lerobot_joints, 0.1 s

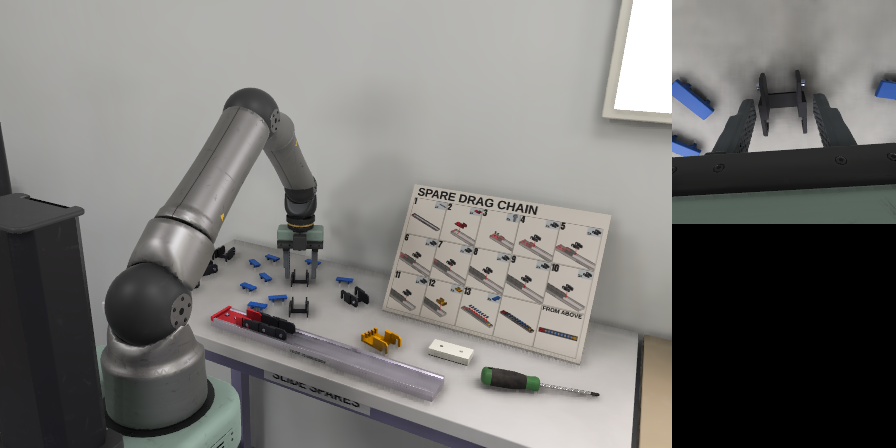R joints -7 49 6 82 -7 50 -13, 635 120 25, 0 0 -100, 48 -88 0, 54. Torso joints 531. Base. Camera -469 -567 603, 83 45 -32, 48 -88 2
{"j1.pos": -7.4, "j2.pos": 48.7, "j3.pos": 6.4, "j4.pos": 82.0, "j5.pos": -6.6, "j6.pos": 49.8, "j7.pos": -12.7, "grip.pos": 49, "t1.pos": 530.8, "forward.pos": 0.0, "left.pos": 0.0, "turn_left.pos": 0.0}

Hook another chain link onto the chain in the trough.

{"j1.pos": -7.5, "j2.pos": 48.8, "j3.pos": 6.4, "j4.pos": 82.3, "j5.pos": -6.6, "j6.pos": 49.4, "j7.pos": -12.6, "grip.pos": 49, "t1.pos": 530.8, "forward.pos": 0.0, "left.pos": 0.2, "turn_left.pos": 0.0}
